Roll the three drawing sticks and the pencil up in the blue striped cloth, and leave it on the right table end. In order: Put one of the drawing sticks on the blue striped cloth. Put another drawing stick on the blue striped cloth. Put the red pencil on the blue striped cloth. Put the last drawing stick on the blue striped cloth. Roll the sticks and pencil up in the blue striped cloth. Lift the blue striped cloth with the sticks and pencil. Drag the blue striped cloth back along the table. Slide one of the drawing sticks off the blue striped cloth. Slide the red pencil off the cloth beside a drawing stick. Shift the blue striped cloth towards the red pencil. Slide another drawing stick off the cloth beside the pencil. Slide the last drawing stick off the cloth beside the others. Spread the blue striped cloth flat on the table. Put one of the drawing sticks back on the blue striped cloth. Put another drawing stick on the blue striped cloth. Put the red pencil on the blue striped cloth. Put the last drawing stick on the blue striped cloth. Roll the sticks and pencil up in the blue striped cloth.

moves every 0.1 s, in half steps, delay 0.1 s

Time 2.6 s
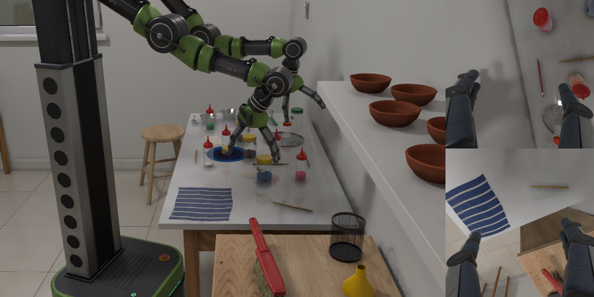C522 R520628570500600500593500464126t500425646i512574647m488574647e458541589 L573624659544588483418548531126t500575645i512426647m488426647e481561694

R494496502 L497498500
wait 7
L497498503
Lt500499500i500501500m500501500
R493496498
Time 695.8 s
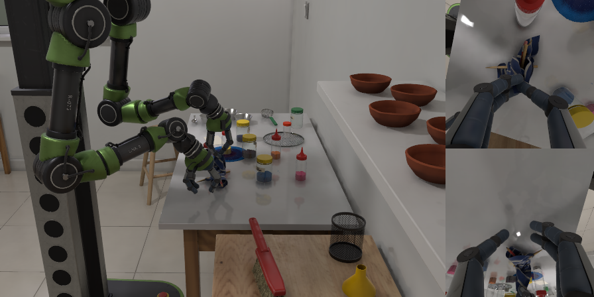C522 R481663585507596528402501521034t500474646i512525647m488525647e392618522 L495653632500600499592500538000t500504642i512497644m488494645e400619656

hold
R499500498
R499500498498502501500 L499500498
R497500497 L499500496
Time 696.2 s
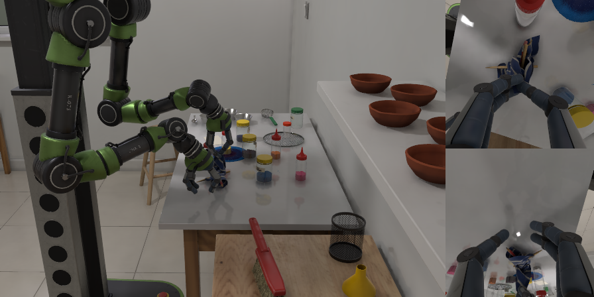C522 R481663585507596528402501521034t500474646i512525647m488525647e391618522 L495653632500600499592500538000t500504642i512497644m488494645e400619656

R495500497500504503500t500501500i500499500m500499500 L500500490500498500500
R495500494500506503500 L500500487497498500500
R494500492500506503500 L500500484497498500500
R494500489500508503500t500501500 L500500482497498500500
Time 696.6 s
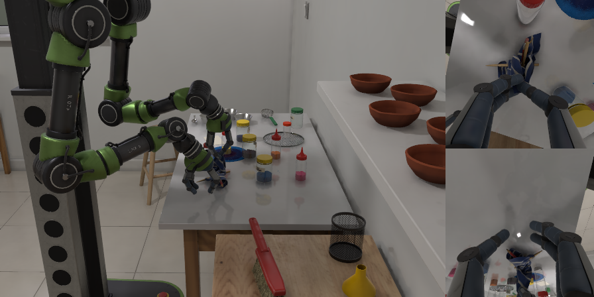C522 R481664584506596527403500524033t500474646i512524647m488524647e391618522 L495653630501600498592500539000t500504642i512497644m488494645e401619656

R491500486501508504500i500499500 L501500479498496501500
R491500486499510506500t500501500m500499500 L500500474498496501500
R491500486499510506500 L500500472498496501500
R493498485498510504500t500504499i500497499m500497499 L500500472497496500500
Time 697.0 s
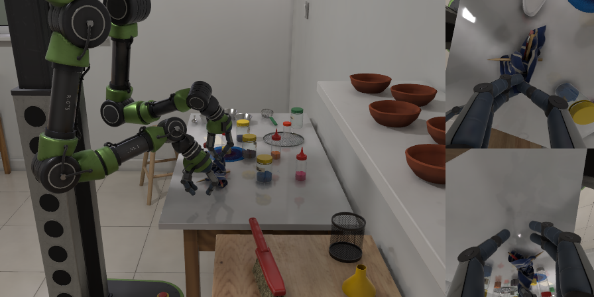C522 R480664582505596527404497529031t500475646i512523647m488524647e390617522 L495653626500600497591501541000t500504642i512497644m488494645e403619656

R493498485498510504500t500501500i500499500m500499500 L500500472497496500500
R493498485499512506500t500503499i500497499m500497499 L501500473497496500500
R493498485499512506500t500500501i500499500m500499500 L503500472497496500500
R493500485499512506500t500503500i500498500m500498500 L504500473497496500500
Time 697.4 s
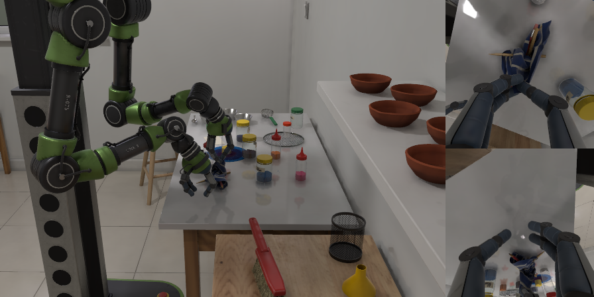C522 R479664579504597526407494535027t500478645i512521646m488522646e390617522 L496653621500600496590501543000t500504642i512497644m488494645e406620656

R493500485498510504500t500500501i500499501 L504500473498496501500
R491500486498510504500t500503499i500498500m500498500 L504500473498496501500
R491500486499510506500t500501500i500501500m500501500 L501500473497496500500
R490500485499512506500t500500499i500499500m500500501 L501500473497496500500
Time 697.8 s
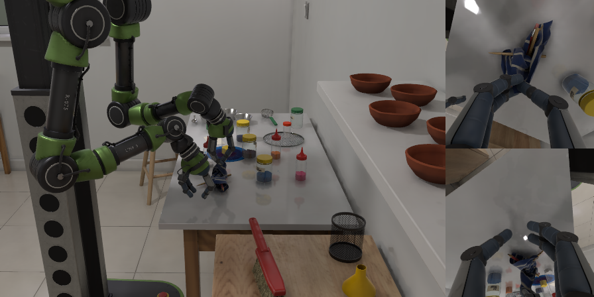C522 R477664577503597525409492541024t500479645i512520646m488520646e389617522 L496653616500600495589502545000t500504642i512497644m488494645e409620654

R492500484499512506500m500501500 L501500473497496500500
R490500485498512504500t500503499i500497499m500497499 L503500472497496500500
R491500486499510506500t500501501i500499500m500498500 L503500472497496500500
R491500486499510506500t500501500i500498500m500498500 L503500475498496501500
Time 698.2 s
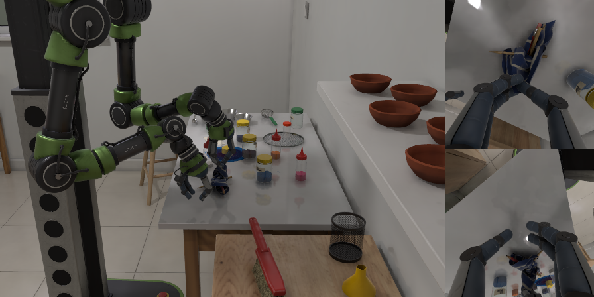C522 R476664574501597525413489547022t500481645i512519646m488520646e388617522 L497653611500600493588503547000t500504642i512497644m488494645e412621653

R493498488499510506500t500500501i500500501 L501500476498496501500
R493498488498508504500t500502500i500498500m500498500 L501500479498496501500
R494498489500508503500t500500501i500501500m500500501 L500500482497496500500
R494500492500506503500i500501500 L500498484
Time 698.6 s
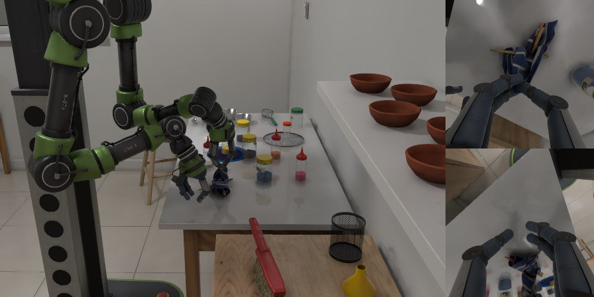C522 R475664572500597524416487552020t500482645i512518647m488518646e388617522 L497654607500600492587504550000t500504642i512497644m488494645e415621652

R496500495t500499500i500501500 L498498488
R497500497498504501500 L499498493
R497498497i500499500 L501500494
Rm500499499
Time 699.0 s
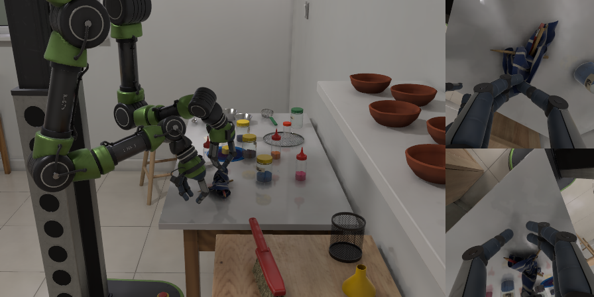C522 R474664571499597524418486555021t500481645i512519647m488519647e387617522 L498654605500600492586504550000t500504642i512497644m488494645e416621651

hold
hold
R498500504
R499500506 L497498503
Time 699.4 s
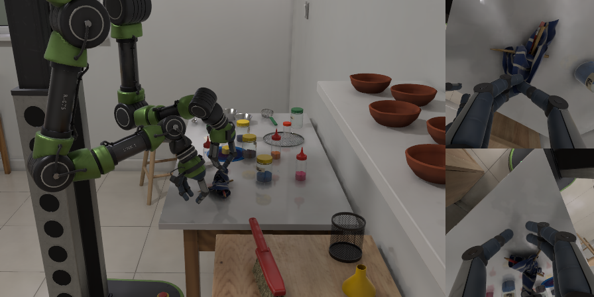C522 R474664571499597524418486555020t500481645i512518647m488518646e387617522 L498654605500600492586504550000t500504642i512497644m488494645e417621651

R498500510500502500500 L498500504497502500500
R497500513498502501500 L499500506497504500500
R497500518498504501500 L500500510497506500500
R498500523497504500500 L500500510499506498500
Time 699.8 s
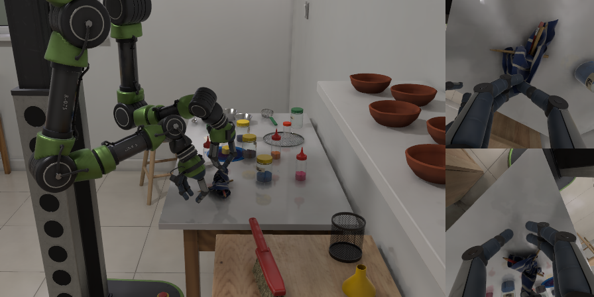C522 R474664572499597523418486556020t500481645i512518647m488518646e388617522 L498654605500600490587504549000t500504642i512497644m488494645e416621651

R499500527497506500500 L501500514499508498500
R498500533496506501500 L501500514497508497500
R499500534497506503500 L503498516496510498500
R498500538497506503500 L504500517496510498500
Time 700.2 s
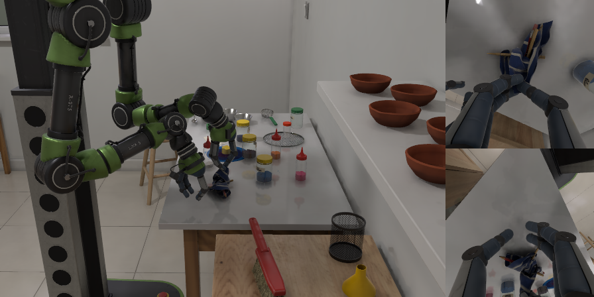C522 R474664577500598521420487559020t500481645i512518647m488518646e392618522 L498654608501599489589504545000t500504642i512497644m488494645e414621652

R499500540497506503500 L504500517496510498500
R498500538496506501500 L504500517496510498500
R498498538496506501500 L504500517496510498500
R496498537496508501500 L504500517496510498500
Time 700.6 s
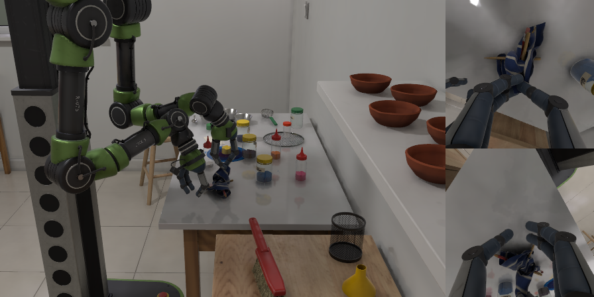C522 R474664584499598519423487562020t500481645i512518647m488518646e398619525 L499654611501599487592505539000t500504642i512497644m488494645e411621653

R499500537497508503500 L501500517496510498500
R504504536497510503500 L501500517495512497500
R506504536498510501500t500501500 L503500516495512497500
R506504536498510501500 L504502517496510498500
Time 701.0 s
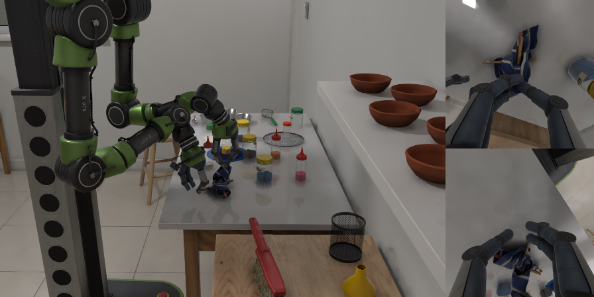C522 R474665590499599517426488567020t500481645i512518647m488518646e404621529 L500654614501599484594505533000t500504642i512497644m488494645e409620654

R505504535498510501500t500504499i500497499m500498499 L504502517497510497500
R505502535497512503500t500501500i500499500m500501500 L503502516497510497500
R507502533497512503500t500503499i500498499m500498500 L503500516496510498500
R505504532497512503500t500505498i500496499m500496499 L503500516496510498500
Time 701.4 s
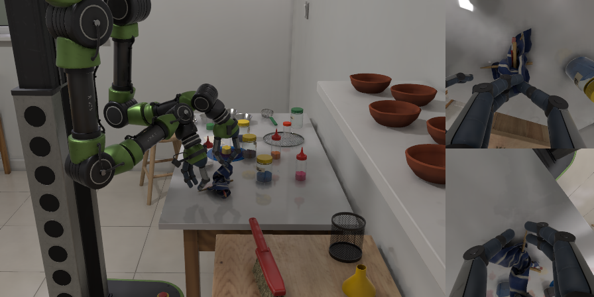C522 R476665596500599516431488572017t500483645i512516646m488517646e409621534 L501655616501598482596504526000t500504642i512497644m488494645e406620654

R506504529498510501500t500499501i500500501m500499501 L501500514496510498500
R505504525498508501500t500498501i500502501m500501501 L502500512
R504504520498506501500i500502501m500501501 L502498509499506498500
R503504516500506500500 L502498509499506498500
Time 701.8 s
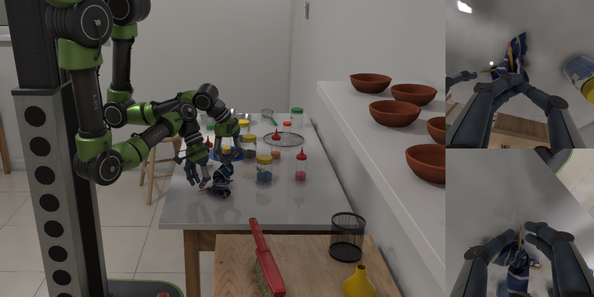C522 R477666601499599514436489576016t500483645i512516647m488516647e413621539 L502655619501598480598504521000t500504642i512497644m488494645e405620653

R502502512500504500500
R502500509500504500500 L498500504
hold
R498500501
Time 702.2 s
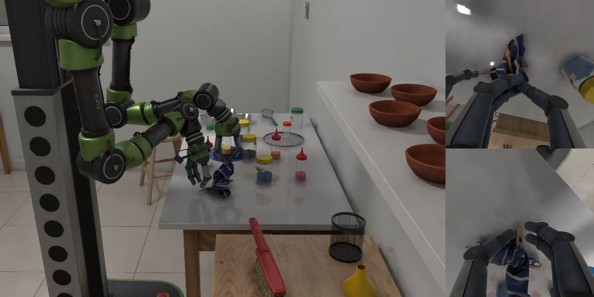C522 R478667604500599514438489577017t500483645i512516647m488516647e415621541 L502655620501598479598503519000t500504642i512497644m488494645e404620653

hold
hold
hold
hold
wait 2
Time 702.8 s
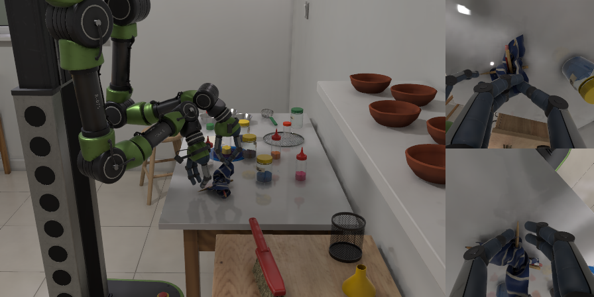C522 R477667604500599514438489578017t500483645i512516647m488516647e415621541 L502655620501598479598503519000t500504642i512497644m488494645e404620653

hold
Rt500501500i500499500
R499500498499502498500t500500501
R500502500498506494500t500503499i500497499m500497499
R501504502498508491500t500503500i500497500m500497500
R503506503498510491500t500504498i500497499m500497499
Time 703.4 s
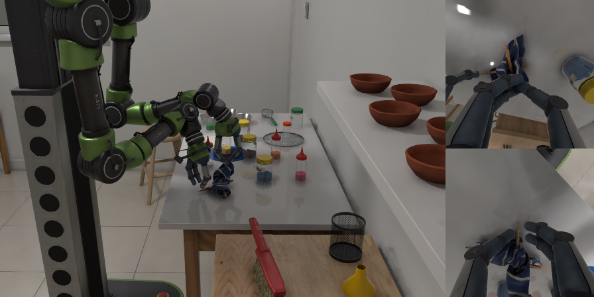C522 R478667604501599513439490579015t500484646i512515647m488516647e415621541 L502655620501598479598503519000t500504642i512497644m488494645e404620653

R503506503497510490500t500508497i500494498m500494498
R503506503497512490500t500501500i500499500m500499500
R503506503497512490500t500505499i500496499m500496499
R504506502497512490500t500498502i500500501m500500501
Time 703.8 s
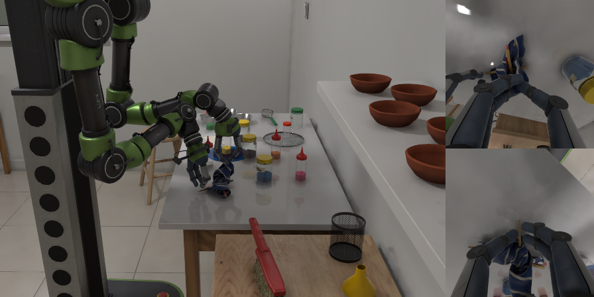C522 R478668604507599511443495582004t500490643i512511645m488511645e415621542 L502655620501598479598503519000t500504642i512497644m488494645e404620653

R504506502498510491500t500502501i500497501m500497501
R501504502498508494500
R501502502498506494500t500503501i500496501m500496501
Rt500504500i500495500m500495500
